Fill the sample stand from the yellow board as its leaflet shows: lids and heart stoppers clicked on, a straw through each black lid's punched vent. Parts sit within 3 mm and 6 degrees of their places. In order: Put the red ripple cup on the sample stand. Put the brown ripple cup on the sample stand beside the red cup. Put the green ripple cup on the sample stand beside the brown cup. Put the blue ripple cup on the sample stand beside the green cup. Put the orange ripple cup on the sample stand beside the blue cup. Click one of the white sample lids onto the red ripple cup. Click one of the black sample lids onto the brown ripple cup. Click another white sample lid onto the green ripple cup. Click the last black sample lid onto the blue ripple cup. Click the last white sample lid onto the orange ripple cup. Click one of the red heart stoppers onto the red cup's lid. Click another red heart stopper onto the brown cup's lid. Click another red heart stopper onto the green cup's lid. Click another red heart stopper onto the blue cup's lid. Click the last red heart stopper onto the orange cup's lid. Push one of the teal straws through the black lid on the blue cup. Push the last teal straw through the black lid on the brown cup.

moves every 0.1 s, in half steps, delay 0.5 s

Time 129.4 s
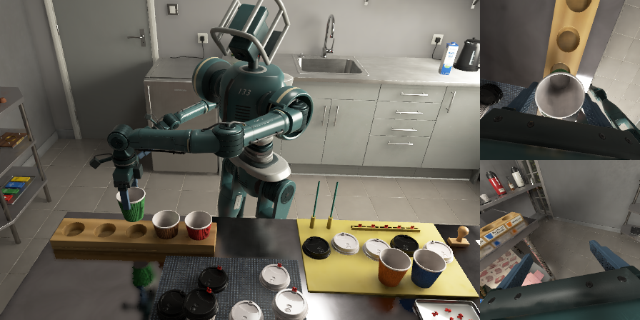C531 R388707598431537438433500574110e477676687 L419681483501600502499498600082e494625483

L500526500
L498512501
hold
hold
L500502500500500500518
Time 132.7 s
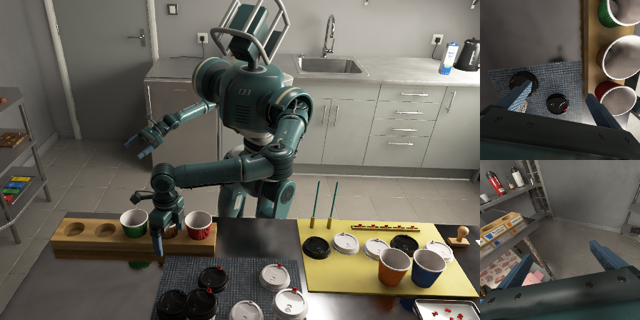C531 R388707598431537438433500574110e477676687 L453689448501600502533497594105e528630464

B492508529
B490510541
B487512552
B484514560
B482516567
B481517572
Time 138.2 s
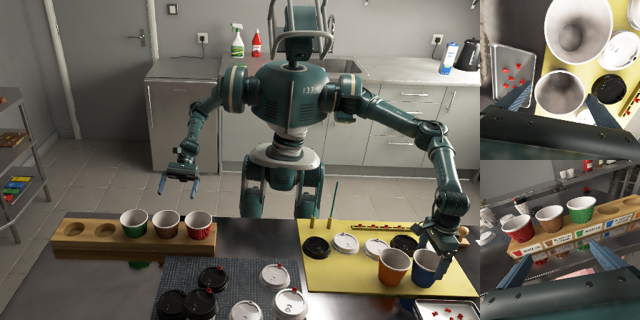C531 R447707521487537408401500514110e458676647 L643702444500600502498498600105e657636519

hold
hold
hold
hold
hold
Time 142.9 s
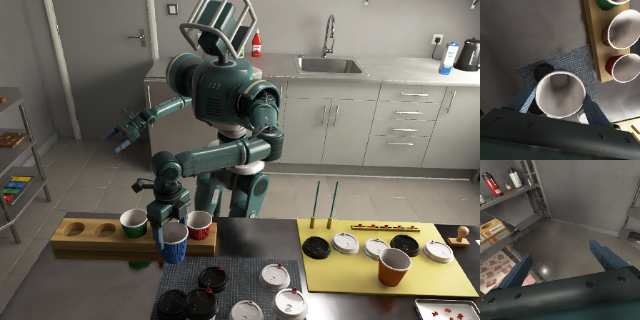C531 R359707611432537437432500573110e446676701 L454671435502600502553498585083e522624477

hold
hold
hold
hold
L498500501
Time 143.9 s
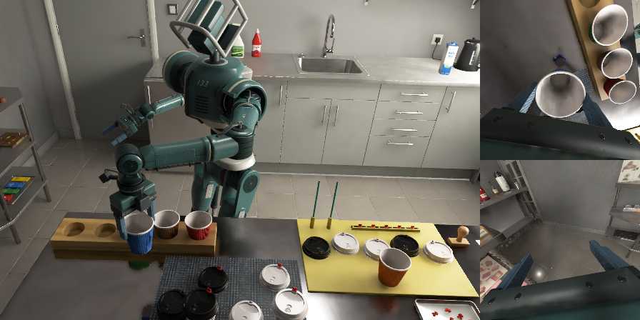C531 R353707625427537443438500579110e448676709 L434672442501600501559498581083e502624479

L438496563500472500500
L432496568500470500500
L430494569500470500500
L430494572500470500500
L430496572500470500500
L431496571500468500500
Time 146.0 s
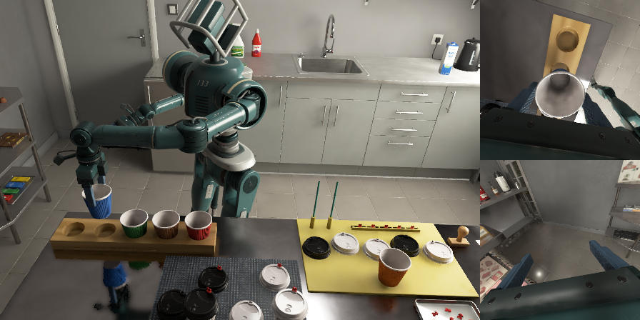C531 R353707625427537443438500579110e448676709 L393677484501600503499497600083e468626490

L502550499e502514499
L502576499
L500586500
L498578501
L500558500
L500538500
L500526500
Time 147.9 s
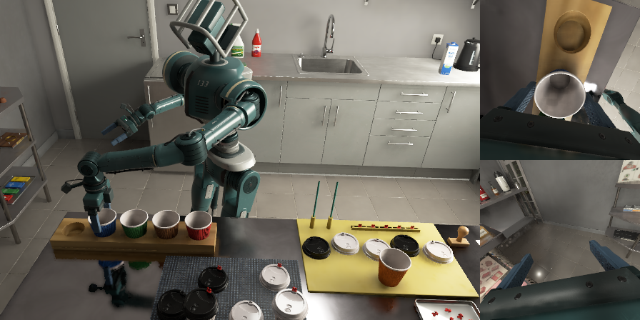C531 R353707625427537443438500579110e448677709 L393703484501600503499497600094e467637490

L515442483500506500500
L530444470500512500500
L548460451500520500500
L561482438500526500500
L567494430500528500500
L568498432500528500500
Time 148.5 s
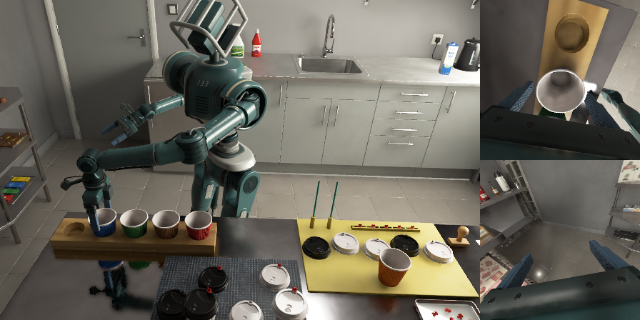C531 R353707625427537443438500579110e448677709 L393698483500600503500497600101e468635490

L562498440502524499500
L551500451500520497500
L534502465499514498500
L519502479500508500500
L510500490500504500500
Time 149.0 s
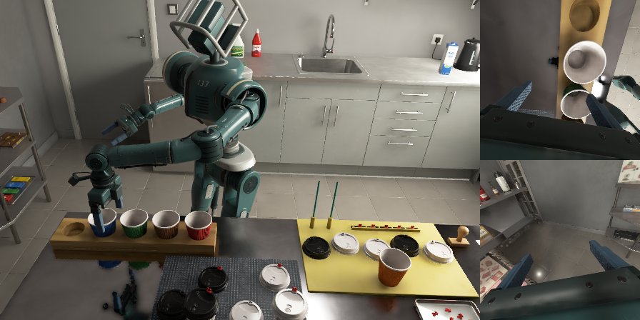C531 R353707625427537443438500579110e448677709 L406689469501600502519498598106e481631483

hold
hold
hold
B500501503
B499504511
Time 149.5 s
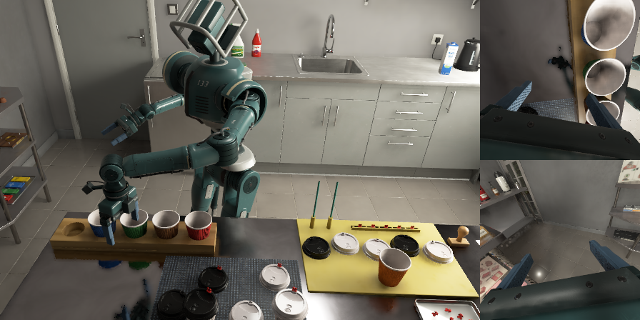C531 R353707625427537443438500579110e448677709 L418689458501600502536497593106e491631480

B497508522
B495512533
B494516544
B493520554
B491522562
B490524567
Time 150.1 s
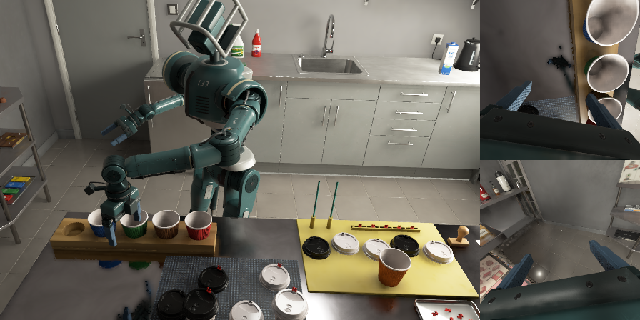C531 R353707623428537442437500578110e447677708 L421689456502600502535498594106e494631480

B489526572
B489527576
B489527577
B489527576
B489526574
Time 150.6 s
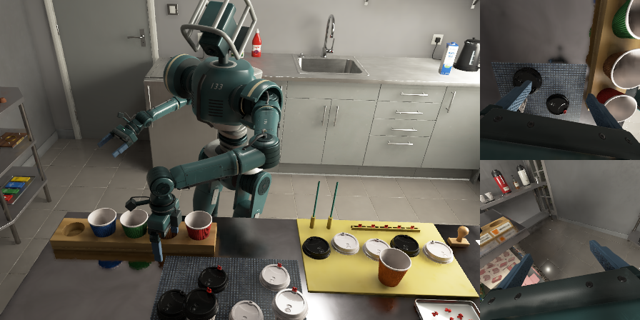C531 R361707595439537430424500565110e439677695 L458689442501600502518498598106e525631479

B490524570
B491522563
B492520556
B493517548
B495514538
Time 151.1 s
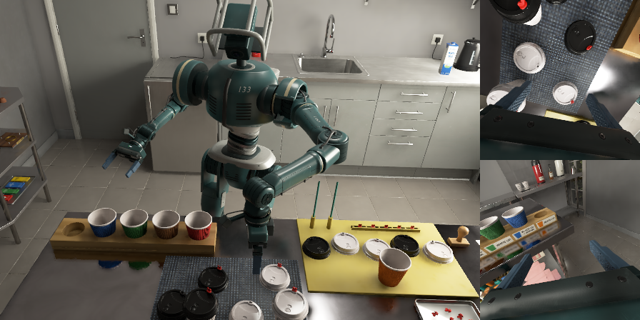C531 R385707553462537415409500541110e430677671 L521689435500600503489498599106e575631489

B497510526
B498505515
hold
hold
hold
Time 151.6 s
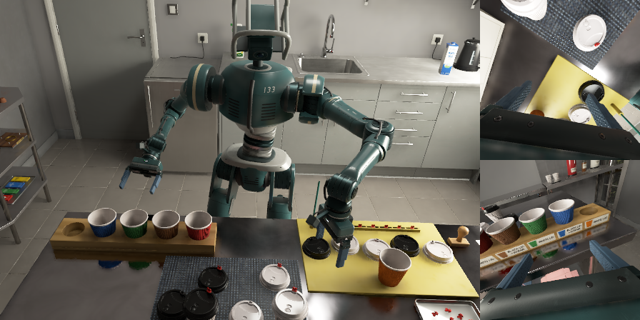C531 R412707526482537409402500519110e429677652 L571689442500600503466497594106e611631508

hold
hold
hold
hold
L520496500500506500500
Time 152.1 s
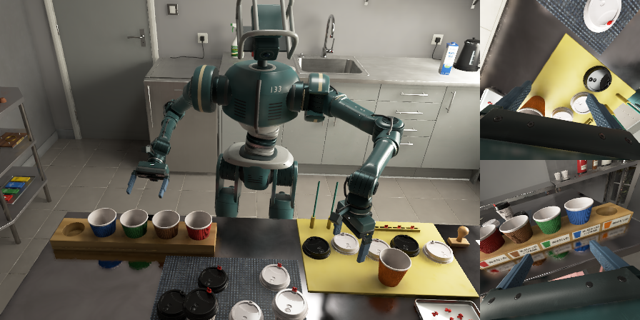C531 R419707521487537408401500514110e429677647 L582689446500600502461498592106e619631513

L544492498500514500500
L571488496500520500500
L587484496500526500500
L595482494500530500500
L595484494500530500500
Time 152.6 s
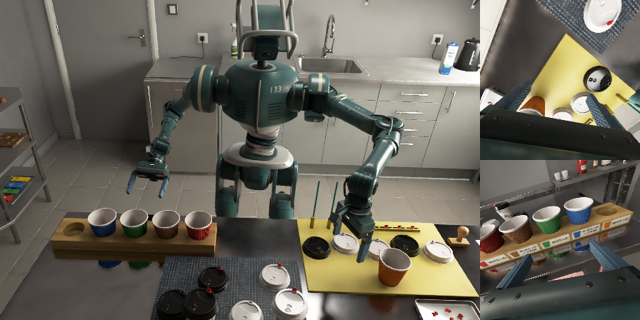C531 R419707521487537408401500514110e429677647 L583689446500600503462498592106e619631513

L585490495500526500500
L570498498500520500500
L548518498500514500500
L526534498500508500500
L512536499500504498500
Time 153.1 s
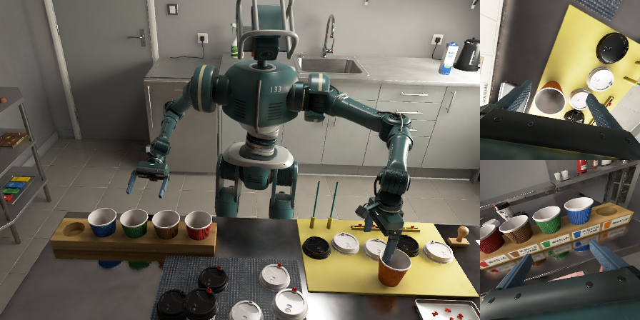C531 R419707521487537408401500514110e429677647 L604685445500600503484498599106e626630518

L504526500
hold
L500504500
hold
L498500500
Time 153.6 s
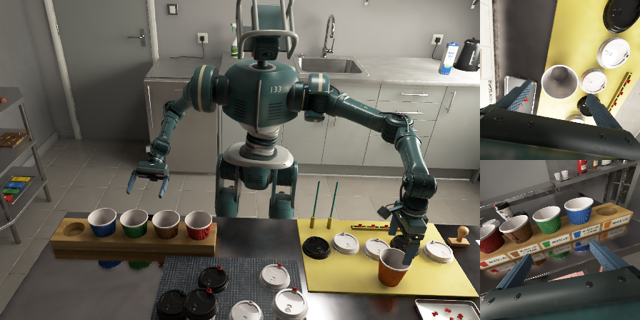C531 R419707521487537408401500514110e429677647 L618689444500600503498497600106e629631520

hold
hold
hold
L500518500
L498536500
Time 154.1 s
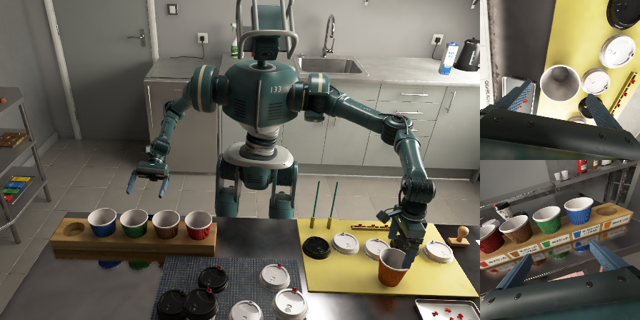C531 R419707521487537408401500514110e429677647 L618692444501600503499497600106e629633520

L498544500
L498540500
L498532500
L500522500
L502512500
L500504500
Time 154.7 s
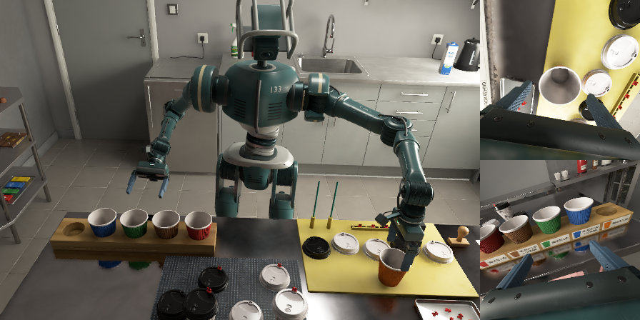C531 R419707521487537408401500514110e429677647 L618695444501600503499497600106e629634520

hold
L500498500500500500475
hold
hold
hold
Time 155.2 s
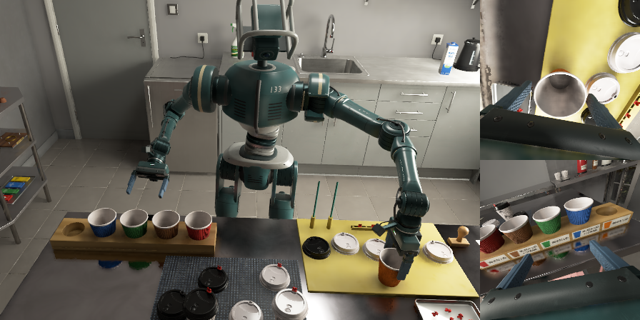C531 R419707521487537408401500514110e429677647 L617703444501600503499497600106e628637519

hold
hold
hold
hold
L500478500
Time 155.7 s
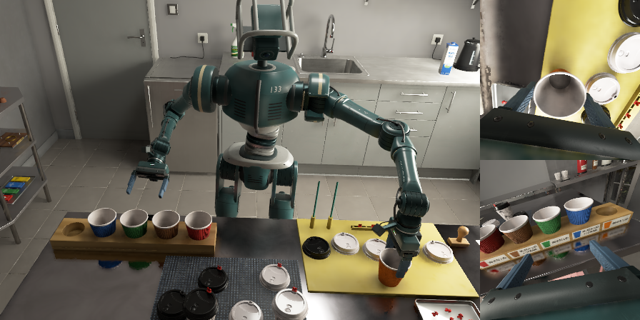C531 R419707521487537408401500514110e429677647 L617703444501600503499497600088e628637519

L498452500
L492424501500498500500
L482410502500494500500
L462408501500490500500
L442418501500486500500e489462493
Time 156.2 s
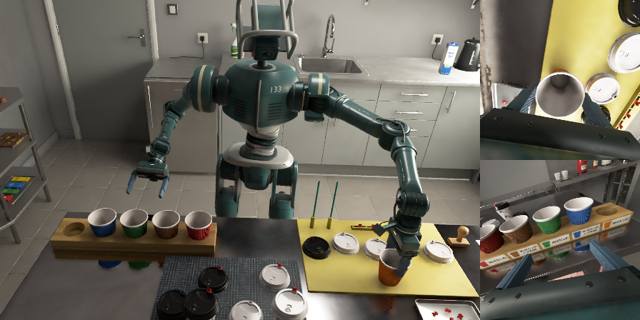C531 R419707521487537408401500514110e429677647 L617702444501600503499497600082e628637519

L422436501500480500500
L409454504500476500500
L399472503500474502500
L399488503502474500500
L409496504502478500500
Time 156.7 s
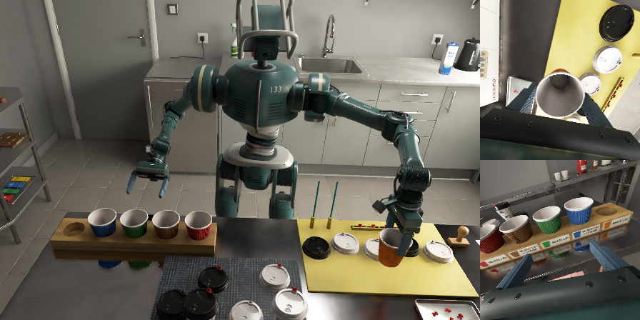C531 R419707521487537408401500514110e429677647 L611680444501600502493498600082e629630520

L423500505500480500500
L447502503500486502500
L468500501500492502500
L486500501
hold
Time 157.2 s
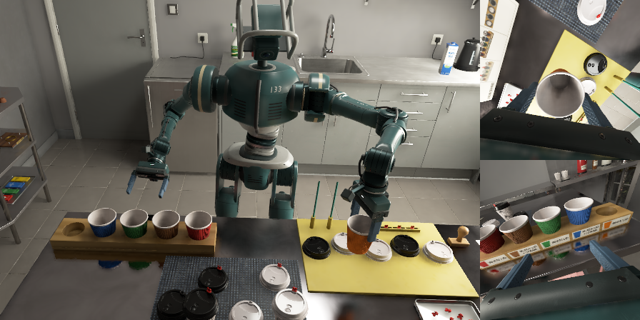C531 R419707521487537408401500514110e429677647 L586671445500600503471497596082e621624514

hold
B500500499
B502497494
B504492485
B507487475
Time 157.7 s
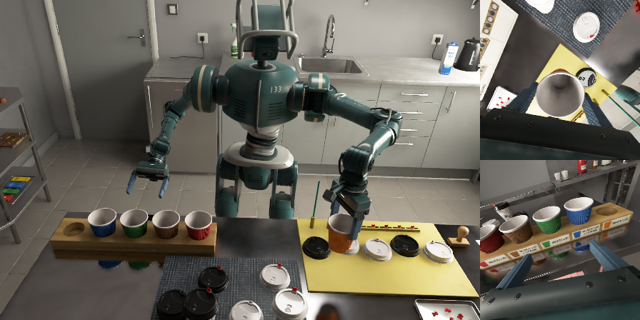C531 R419707521487537408401500514110e429677647 L576671446499600503462497592082e615624511

B510482464
B512477455
B514473447
B516469440
B517467434
B517465430
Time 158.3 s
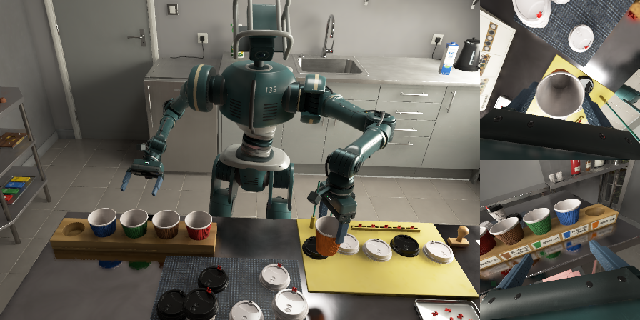C531 R410707526482537409402500519110e428677650 L563671442499600503467497594082e609624506

B518463428
B518462427
B518463427
B518464429
B517466434
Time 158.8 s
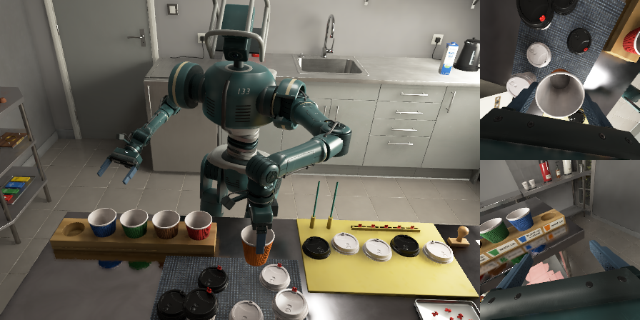C531 R379707548462537415409500541110e423677664 L509672432500600503489497599082e570624486

B515469439
B514473446
L502500499498500501500 B512477454
L502500499 B510482463
B507487472
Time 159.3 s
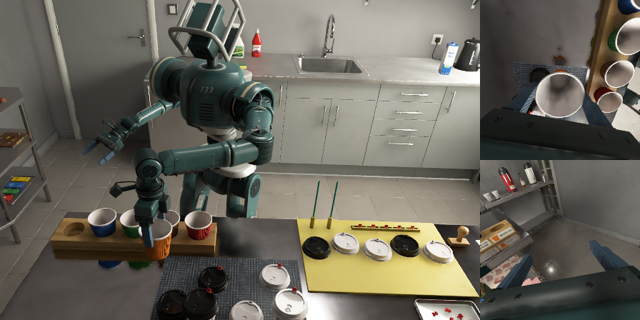C531 R348707585440537429423500564110e423676685 L441671438501600503517497599082e515624472

B505492482
hold
hold
hold
L500500500
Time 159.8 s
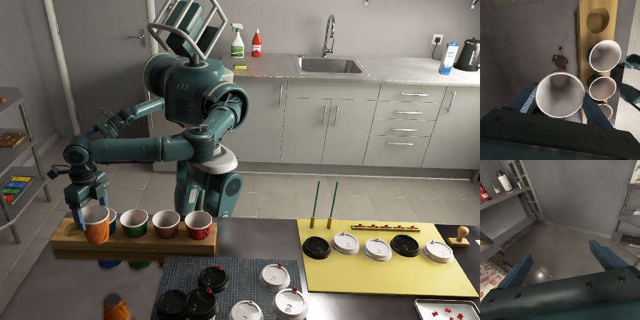C531 R334707613429537441436500577110e426677698 L399671451501600502534498594082e475624472

hold
hold
hold
hold
L484498518500494500500
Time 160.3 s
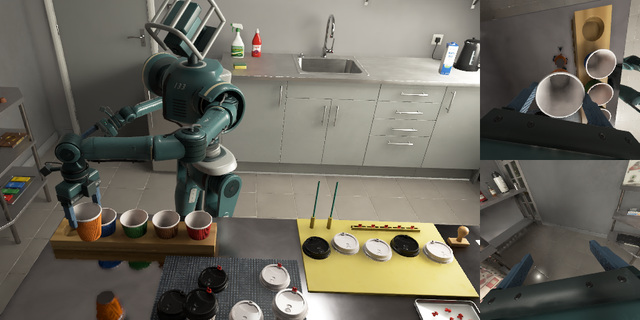C531 R333707616427537442438500578110e427677700 L395671453501600502536498593082e469624473

L464496539500486500500
L445494556500480500500
L432492569500476500500
L427492579500474500500
L428494580500472500500
L433496574500474500500
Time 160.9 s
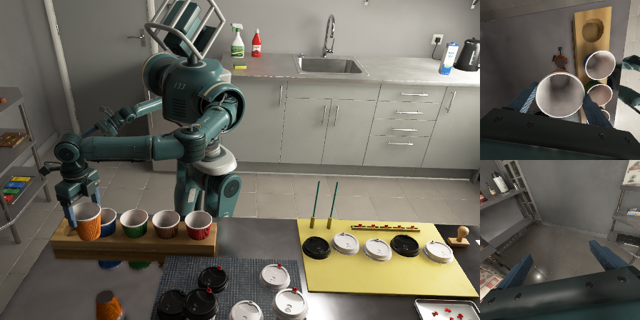C531 R333707616427537442438500578110e427677700 L394671454501600502534498594082e468624473

L443500566500478500500
L459520548500484500500
L477538529501490502500
L489538512
L497528502
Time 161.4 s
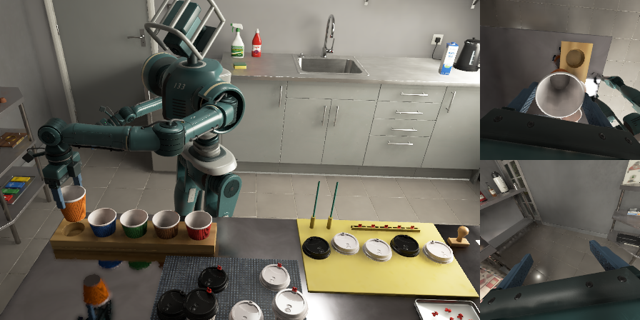C531 R333707616427537442438500578110e427677700 L376670473501600502512498599082e452623480

L500516500
hold
hold
hold
hold
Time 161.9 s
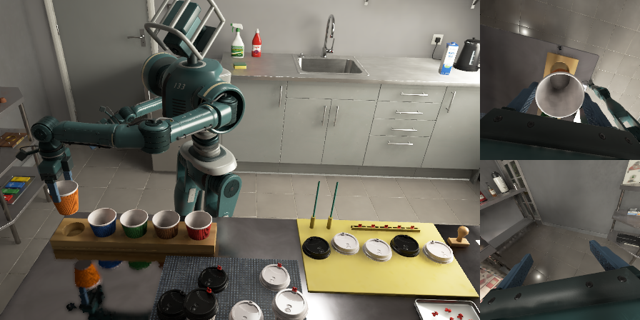C531 R333707616427537442438500578110e427677700 L367675484500600503499497600082e442625486

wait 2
L500522500
L502550499
L502576499
L500586500
L500576500
L500558500
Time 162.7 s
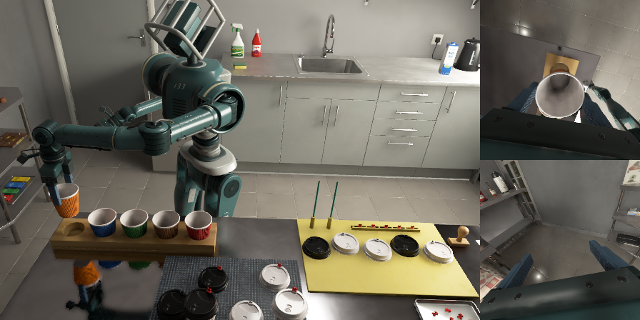C531 R333707616427537442438500578110e427677700 L366678484500600503499497600082e442626486

L500540500
L498526501
L498514501
hold
hold
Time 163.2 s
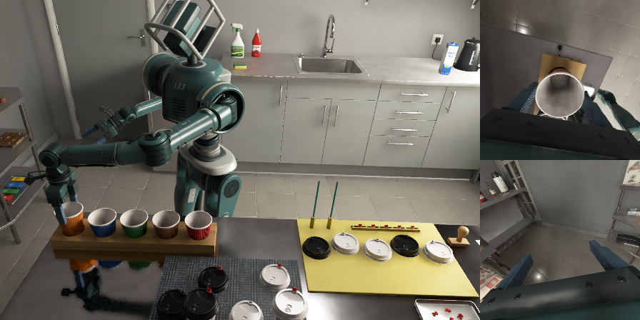C531 R333707616427537442438500578110e427677700 L367697484500600503499497600082e442635486

L500502500500500500518
hold
hold
hold
hold
hold
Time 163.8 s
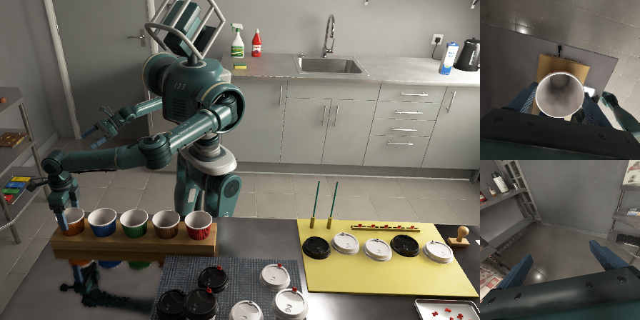C531 R333707616427537442438500578110e427677700 L366702484500600503499497600082e441639487

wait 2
L502478499
L505456496500502500496
L516444485500506500500
L532446472500510500500
L548460454500518500500
L562480440500524500500
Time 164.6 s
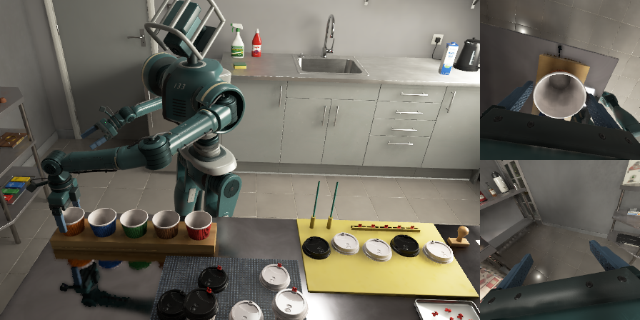C531 R333707616427537442438500578110e427677700 L366702484500600503499497600100e441639487

L570492434500526497500
L572498433500526497500
L572500433500526500500
L570502434500526500500
L562500443500524500500e556494484
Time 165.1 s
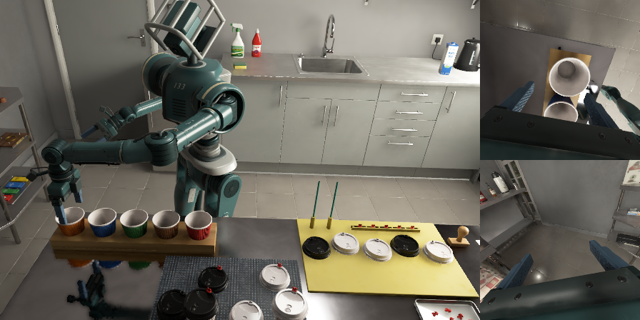C531 R333707616427537442438500578110e427677700 L373690478500600502507498600096e449632481

L551500455500518500500e541490488
L535500467500512500500e528494493
L521500478500508500500e515500496
hold
L502500499
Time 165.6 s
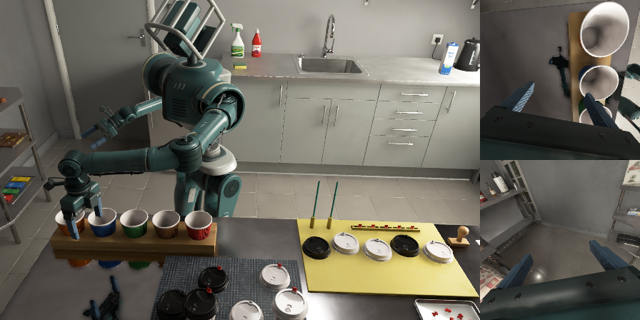C531 R333707616427537442438500578110e427677700 L392689460501600502532498595096e467632473

L500500500
hold
hold
B499502504
B496506511
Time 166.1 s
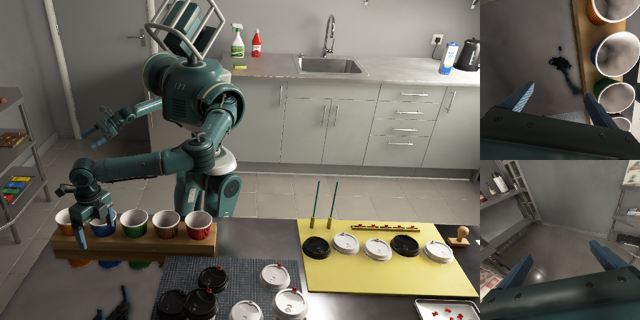C531 R333707616427537442438500578110e427677700 L400689452501600502542498591096e475631471

B493511519
B490515526
B488518533
B485521540
B483525546
B481528551
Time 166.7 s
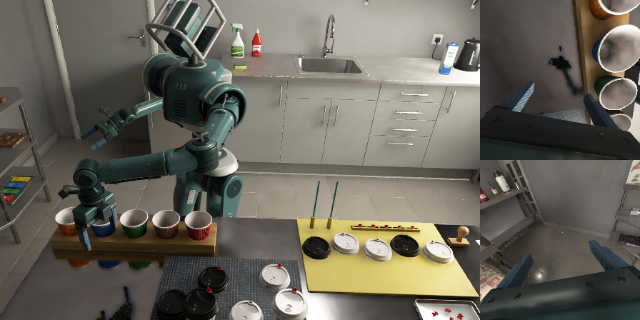C531 R334707612429537441436500577110e426677699 L405689450501600502540498592096e478631471

B479530555
B477532560
B476533563
B475534565
B475536567
